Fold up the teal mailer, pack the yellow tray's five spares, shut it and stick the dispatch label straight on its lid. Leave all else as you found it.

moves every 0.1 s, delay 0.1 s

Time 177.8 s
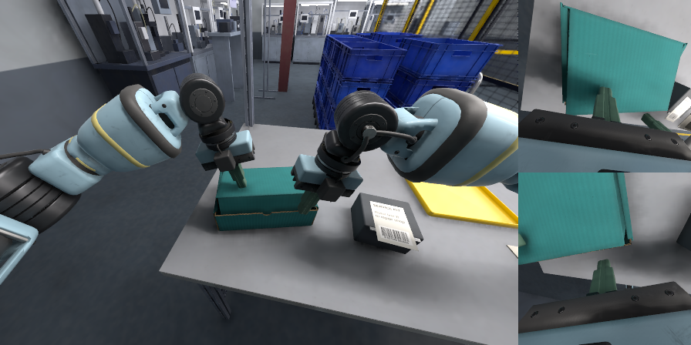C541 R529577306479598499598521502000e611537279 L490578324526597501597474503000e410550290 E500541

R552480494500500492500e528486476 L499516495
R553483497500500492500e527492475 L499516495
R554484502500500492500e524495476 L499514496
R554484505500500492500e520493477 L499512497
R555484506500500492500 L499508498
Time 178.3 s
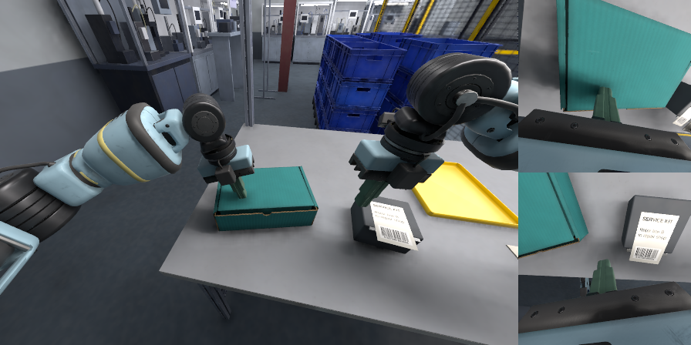C541 R557568305493600500600507502000e625531265 L489585322526597501597474503000e408554289 E500541

R552486505500500492500 L499507498
R533491503
hold
R501499501
hold
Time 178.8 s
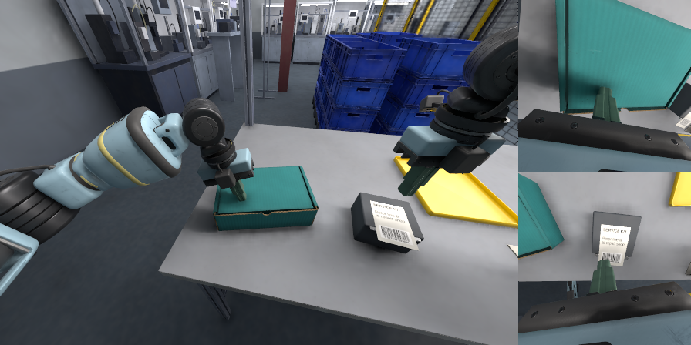C541 R572563306500600500600500502000e630531260 L489586322526597501597474503000e408555289 E500541

R500500500
hold
R498501502499500500514 L501499499501501500500
R492503514499499500508 L506486498505506501500
R486506527500499500513 L514473496511511501514e509481505
R483508533500499500500 L522474494517518501507e510481505
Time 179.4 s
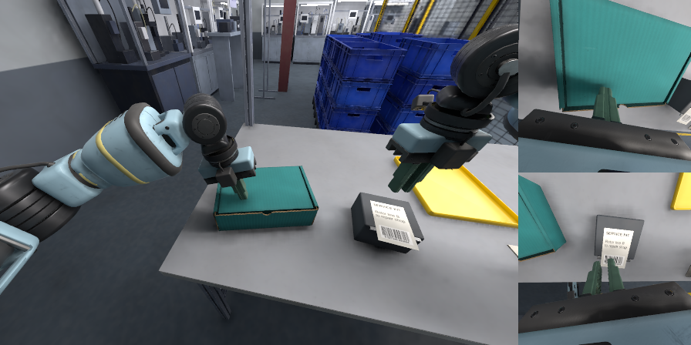C541 R569565312500600499600500503012e626531265 L492580321525596507597475492003e410551290 E500541

R484507534501499500507 L528484490522523502505
R484506535501499499500 L532493487523525502500
R484504535500498500506 L534496485524526501503
R485505535 L535499484524526500500
R486505532501499500500 L535499483523526500500
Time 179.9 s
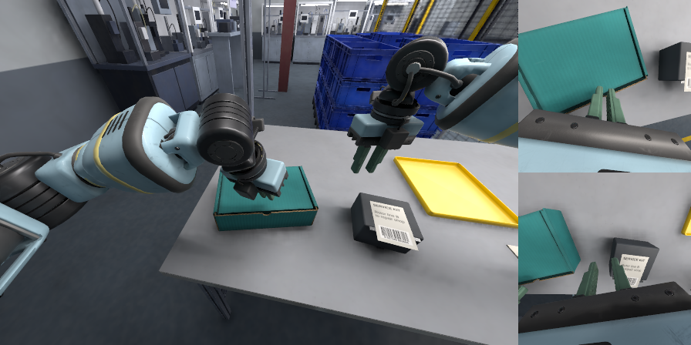C541 R561568329500600499600500505025e615531275 L508576314531589532584490446009e415548292 E500541

R491503520 L535498482523526500500
R497501507 L535496481524526499504e513497502
L535496481524526499500
L534495480524525500503
L533496481525524500500
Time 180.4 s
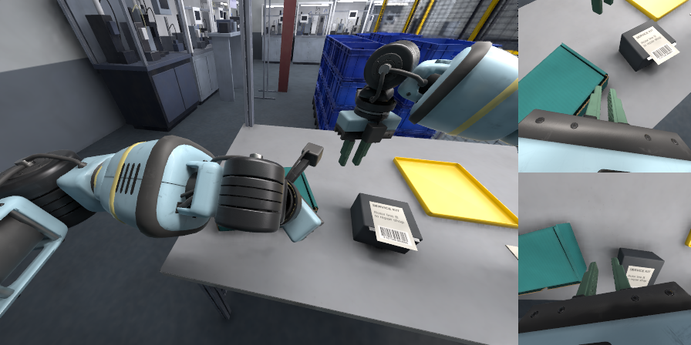C541 R558569336500600500600500506025e608532281 L527575304552570548548522415016e423548294 E500541

L533495483526523499503
L532496483527522499500e514499502
L531497484528521500500
R500500500 L530498485529520501500
L529499487529519501505
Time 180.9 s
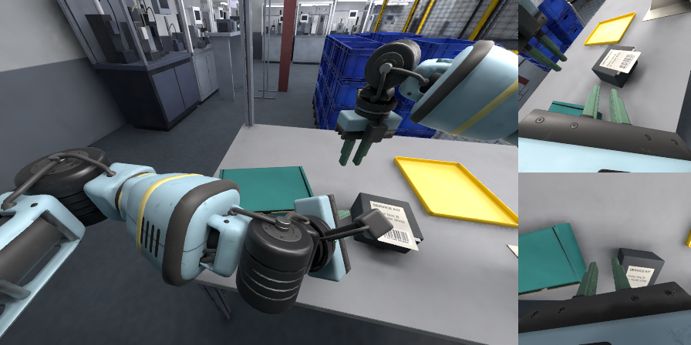C541 R558569336500600500600500506025e608531280 L546572294575542551510569429019e433547295 E500541

L527501488530517501500e517500500
L526505488530516501500
L523514489527514502500
L519524491522511502500
L513533497512506501500
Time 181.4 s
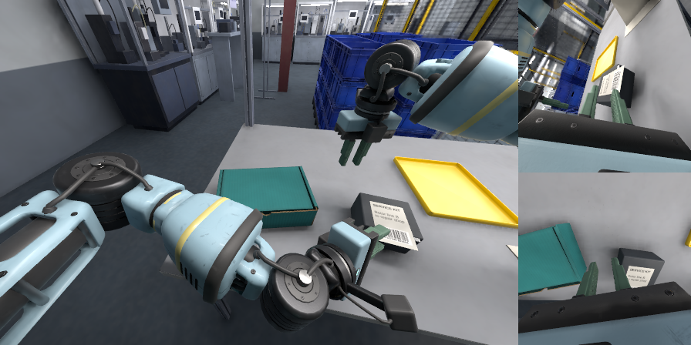C541 R558569336500600500600500506025e608531280 L559579288588520544493596472024e442552294 E500541

L508537501504502500505e507528495
L503525502
hold
L500500500499500500497
hold
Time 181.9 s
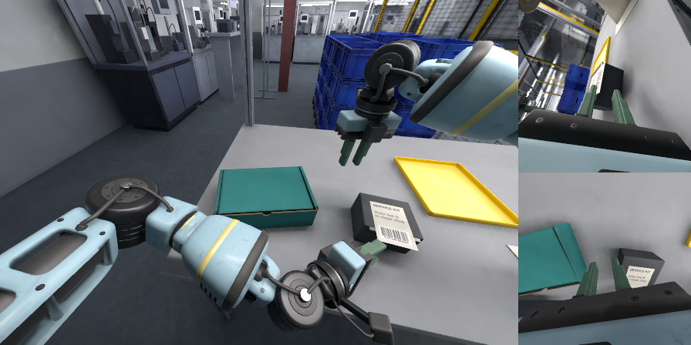C541 R558569336500600500600500506025e608531280 L561589288589518543492597476029e443560293 E500541

L500500500500500500500
hold
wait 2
L511500506
L521500511
L523501510
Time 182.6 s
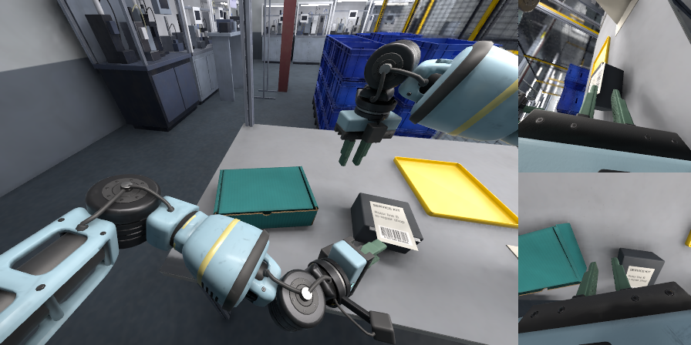C541 R558569336500600500600500506025e609531280 L563589289589518543492597475026e445560293 E500541

L518502508
L513500507e511497499
L509499505e509496499
L505499503
hold
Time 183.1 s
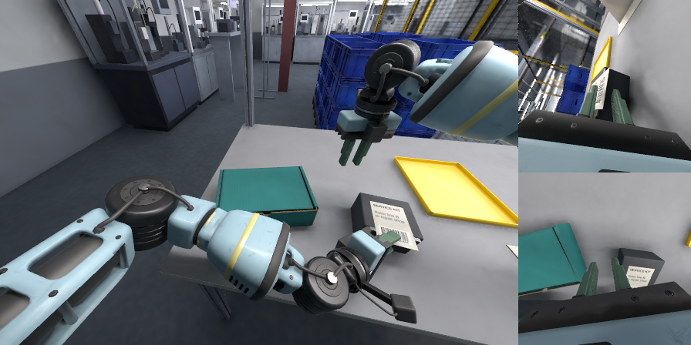C541 R558569336500600500600500506025e608531280 L572589293589518543492597475026e452560292 E500541

hold
L500500500500500500494
L500500500
hold
hold
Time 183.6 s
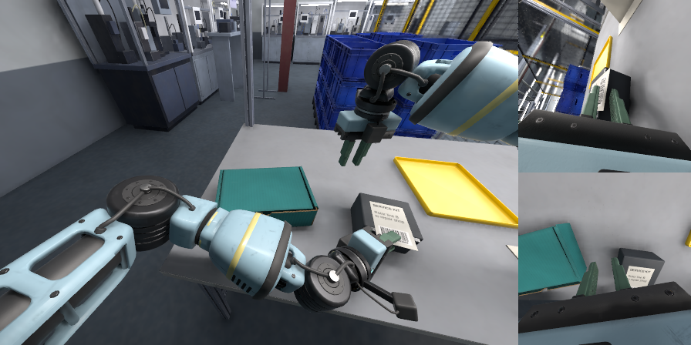C541 R558569336500600500600500506025e608532280 L573589294589518543492597475020e453560292 E500541

L500500500500500500480
hold
hold
hold
L499507499
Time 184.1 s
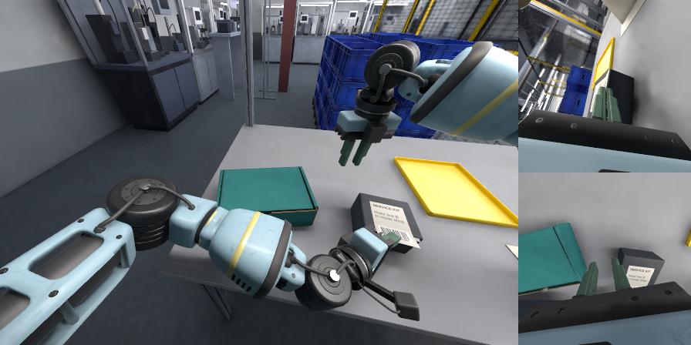C541 R558569336500600500600500506025e609532281 L573587294589516543493597477000e453559292 E500541

L499504496
L498499493
L497492488
L495484483
L494478485
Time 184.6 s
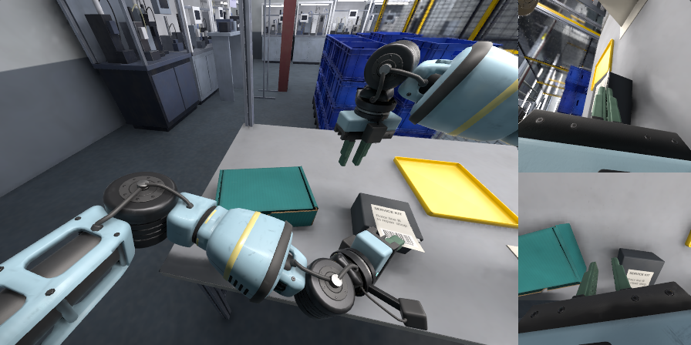C541 R558569336500600500600500506025e608532280 L572585291589518543492597476000e452558292 E500541

L494475484e500480503
L494473483e502478502
L495475484e503479501
L497484490e500489501
L499495497e501496500
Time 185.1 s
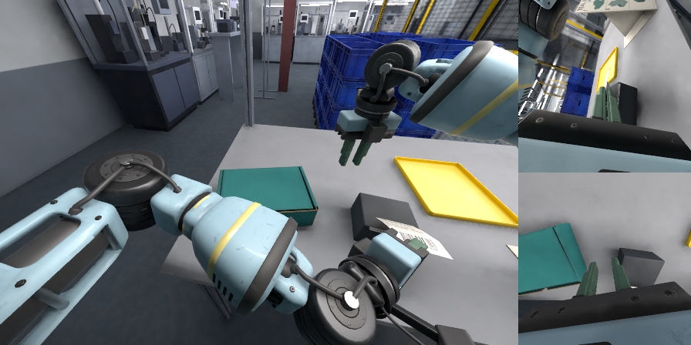C541 R558569336500600500600500506025e608531280 L569571282589518543492597475000e453548293 E500541

hold
hold
L483492516501497499500
L466485533502494499500
L458486539503493500500
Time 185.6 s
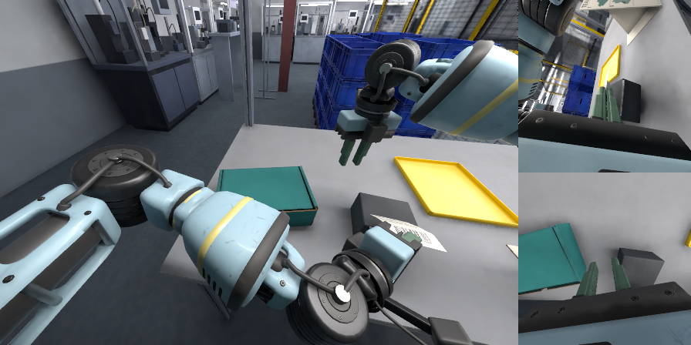C541 R558569336500600500600500506025e608531280 L563569287587517546494597476000e450546294 E500541

L458493536504493500500e456491502
Re499496498 L457497533504493500500e459496498
L456498531504492499500e456499497
L453498529504492499500e455499494
L450498527504492500500e453499491
